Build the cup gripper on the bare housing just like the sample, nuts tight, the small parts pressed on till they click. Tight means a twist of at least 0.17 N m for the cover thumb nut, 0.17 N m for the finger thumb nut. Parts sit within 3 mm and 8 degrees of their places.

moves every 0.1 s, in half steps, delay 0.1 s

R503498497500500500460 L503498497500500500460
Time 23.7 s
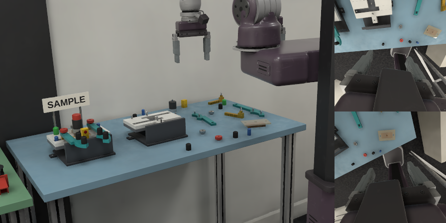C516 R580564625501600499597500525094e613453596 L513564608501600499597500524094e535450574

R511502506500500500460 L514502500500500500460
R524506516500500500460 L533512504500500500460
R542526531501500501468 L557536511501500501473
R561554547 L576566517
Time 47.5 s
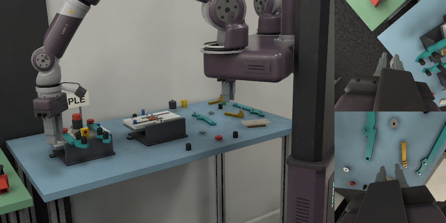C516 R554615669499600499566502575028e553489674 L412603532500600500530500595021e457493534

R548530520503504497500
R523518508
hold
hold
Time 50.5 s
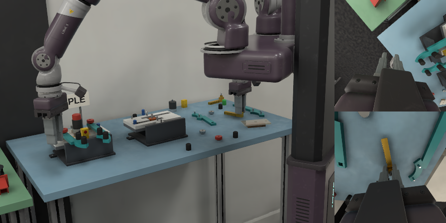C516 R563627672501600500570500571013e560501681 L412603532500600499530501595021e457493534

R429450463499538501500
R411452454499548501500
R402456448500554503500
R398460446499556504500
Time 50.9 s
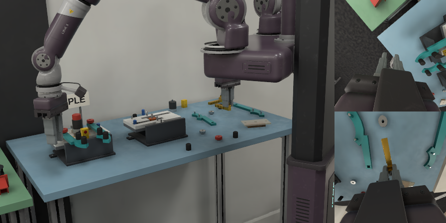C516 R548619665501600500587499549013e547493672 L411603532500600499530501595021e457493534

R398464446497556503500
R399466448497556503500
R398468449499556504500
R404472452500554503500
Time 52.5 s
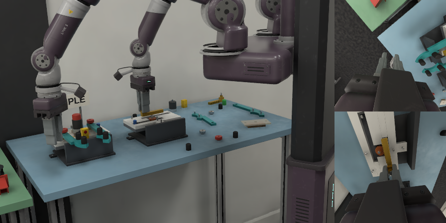C516 R468612623501600500551499414013e508498622 L411604532500600499530501595021e458493535

R497512500
R501500501
hold
hold
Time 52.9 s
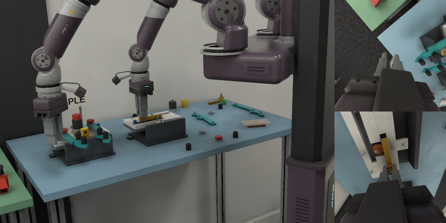C516 R467614623500600500550500413013e508500622 L411604532500600499530501595021e458493534

hold
hold
hold
R504496501
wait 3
R501498501
R500504503
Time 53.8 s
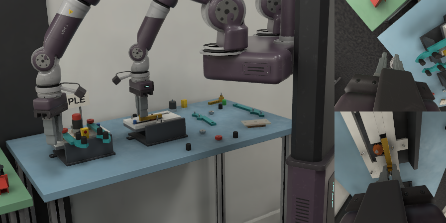C516 R467614623500600500550500413013e508500622 L411604532500600499530501595021e458493534

R499508501
R501508501
R503506500
R503506500
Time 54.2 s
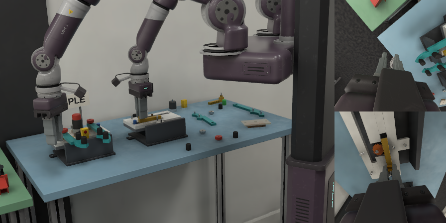C516 R467616623500600500550500413013e508502622 L411604532500600499530501595021e458493534

R503508500
R503508500
R503508500
R503508500
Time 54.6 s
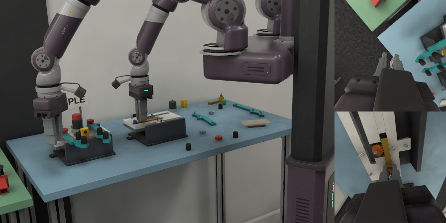C516 R466618623500600500550500413013e507504622 L411604532500600499530501595021e458493534

R504506501
hold
R504504501
hold
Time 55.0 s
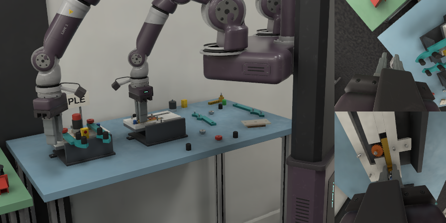C516 R466618623501600500550500413013e507505622 L411604532500600500530501595021e458493535

R501498501500500500500
R503498500
hold
hold
hold
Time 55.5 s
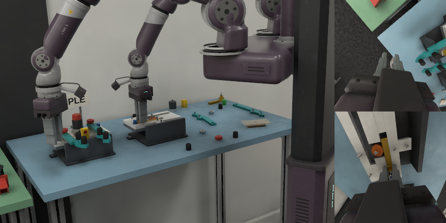C516 R466618623501600500550500413013e507505622 L411604532500600499530501595021e458493535

R504498501
R504498501500500500515
R504498501500500500509
hold
R503484500
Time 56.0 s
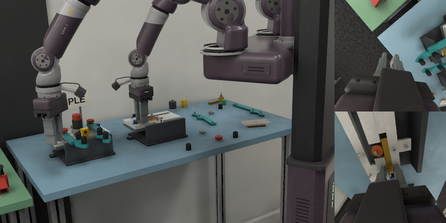C516 R467618623501600500550500413022e507505622 L411604532500600500530501595021e458493534

R503462500
R501448518500488500500
R502444549503472497505
R500460579504456496500
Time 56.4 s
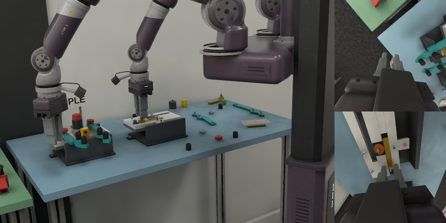C516 R466612624500600500553500415022e508499623 L411604532500600500530500595021e458493535

R499482600506444494500
R499502609507438493500
R499510612508436494500
R500514610510436496500
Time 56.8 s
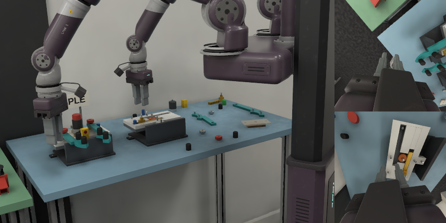C516 R465608646504600505584500445027e509500636 L411604532500600499530501595021e458493535

R500516610510436499500
R500520610510436499500
R500524610510436499500
R499526609511436500500
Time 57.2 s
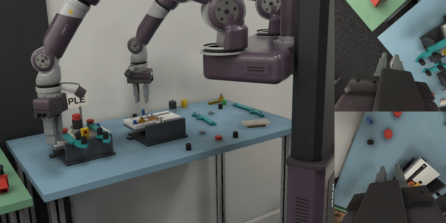C516 R464612669501599511599500489027e511507647 L411604532500600500530501595021e458493534

R499530609511436503500
R499534606511440503500
R500538599510444504500
R500538576507456504500
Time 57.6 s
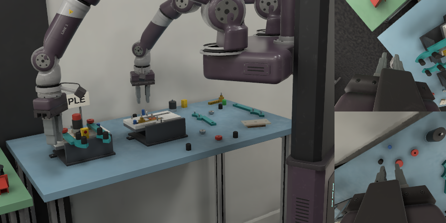C516 R464618689495599516596500528027e513516655 L411604532500600500530501595021e458493534

R502536549506470503500
R501526524504484501500
R503512508
hold
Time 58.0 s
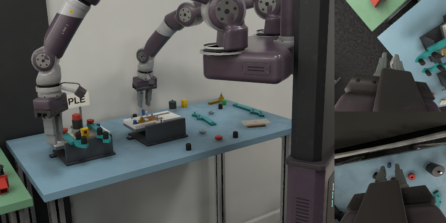C516 R463625700490598517587500550027e516527661 L411603532500600499530501595021e458493534

hold
hold
hold
R499502499
